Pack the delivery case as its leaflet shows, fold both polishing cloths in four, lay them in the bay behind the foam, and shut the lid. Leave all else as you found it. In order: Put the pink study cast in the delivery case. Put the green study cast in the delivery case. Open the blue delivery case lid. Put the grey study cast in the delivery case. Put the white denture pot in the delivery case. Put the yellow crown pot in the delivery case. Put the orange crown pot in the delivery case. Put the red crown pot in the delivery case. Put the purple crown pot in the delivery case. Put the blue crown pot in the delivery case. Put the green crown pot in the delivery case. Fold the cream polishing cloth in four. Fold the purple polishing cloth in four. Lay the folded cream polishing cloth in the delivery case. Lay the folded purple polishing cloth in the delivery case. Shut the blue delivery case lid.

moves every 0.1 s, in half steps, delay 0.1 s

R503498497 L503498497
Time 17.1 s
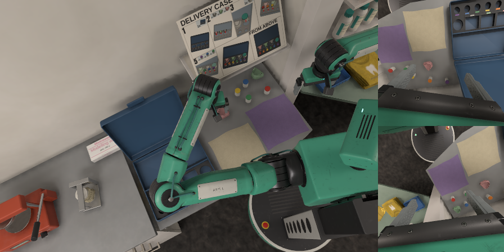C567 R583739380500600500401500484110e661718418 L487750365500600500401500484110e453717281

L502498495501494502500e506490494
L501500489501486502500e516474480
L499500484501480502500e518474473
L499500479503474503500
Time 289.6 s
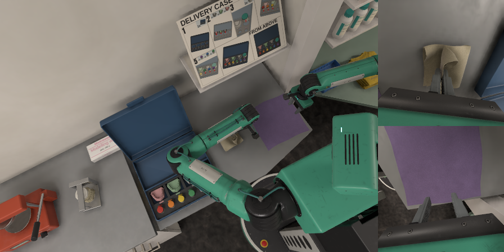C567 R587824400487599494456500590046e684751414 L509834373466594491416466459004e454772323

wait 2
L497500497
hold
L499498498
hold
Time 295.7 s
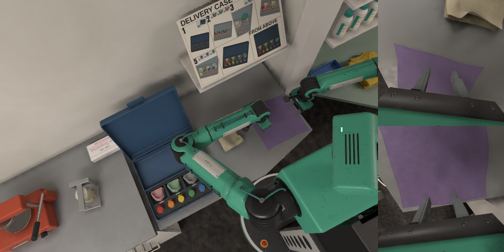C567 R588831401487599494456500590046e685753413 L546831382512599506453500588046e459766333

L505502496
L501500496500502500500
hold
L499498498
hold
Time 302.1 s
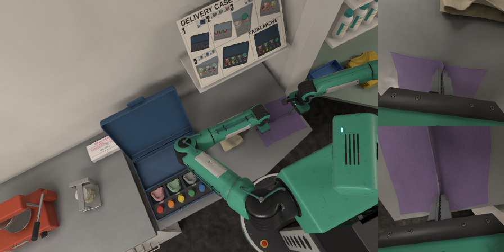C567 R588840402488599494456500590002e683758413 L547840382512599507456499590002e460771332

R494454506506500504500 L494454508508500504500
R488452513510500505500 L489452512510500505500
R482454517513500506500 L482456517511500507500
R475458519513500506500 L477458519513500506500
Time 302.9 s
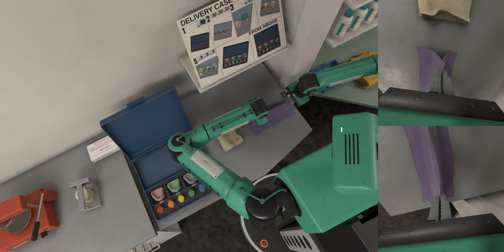C567 R581821409480598509456483588002e682751414 L540821389506597522457482588002e456760332

R471466527515500507500 L471464527515500507500
R467466528516500509500e481486511 L469468528517500507500
R467468528516500509500 L469470528515500507500e488476496
R474476522513500506500 L474476522513500506500
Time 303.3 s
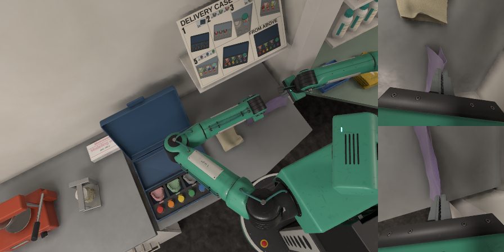C567 R573813417474594522458468585002e678748417 L532813396499594534458469585002e452754331

R482484515510500503500 L482484517510500505500
R492492507 L492494507
hold
hold
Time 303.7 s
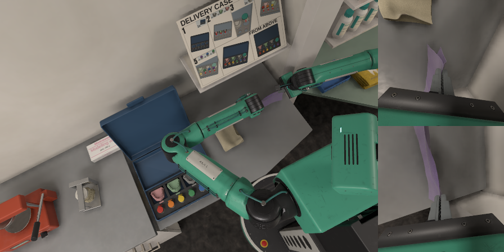C567 R570810420472592527459463583002e677748418 L529811400497592540459463583002e452753330

hold
hold
hold
hold
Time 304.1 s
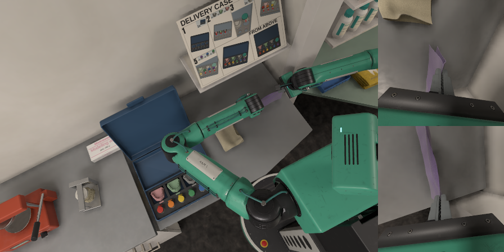C567 R570810420472592527459463583002e677748418 L529811400497592540459463583002e452753330

hold
hold
hold
hold
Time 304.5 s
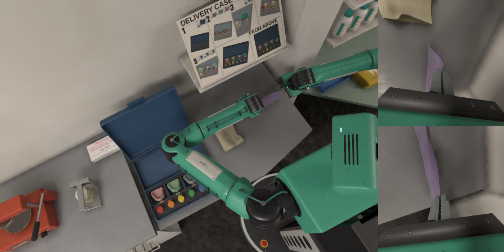C567 R570810420472592527459463583002e677748418 L529811400497592539459463583002e452753330

hold
hold
hold
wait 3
R503504490 L503504490
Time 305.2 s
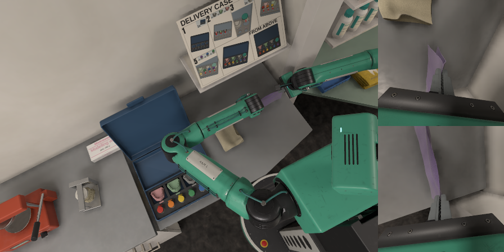C567 R570810420472592527459463583002e677748418 L529811400497592539459463583002e452753330

R507510483501500502500 L507512483
R512516475 L510518475
R515520471503500501500 L514518472503500501500
R513520470 L515520469
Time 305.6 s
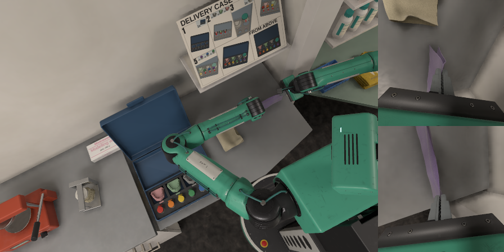C567 R572813416471592527459462583002e678749417 L531814396497592540459463583002e452755330

R512520468 L513522470
R513520470 L513522470501500502500
R515522471503500501500 L513522470503498501500
R515522471 L515522469
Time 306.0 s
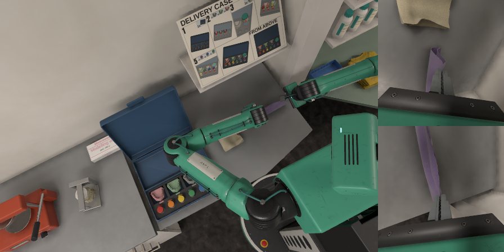C567 R575819409471591529459461583002e681754415 L534820389496591541459461582002e453760329

R515520469503500501500 L513520470503500501500
R513520470 L513520470
R512522468503500501500 L515522469503500501500
R515522469 L514522472e506514500
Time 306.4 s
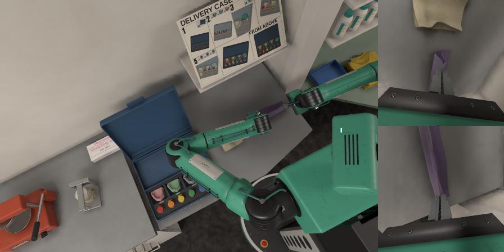C567 R578824403470590530460459582002e682758413 L537825383495590543459459582002e454765328

R515522469 L514522472
R513522470503500501500 L514522472503500501500
R514524472 L513522470
R514522472e501512496 L513522470
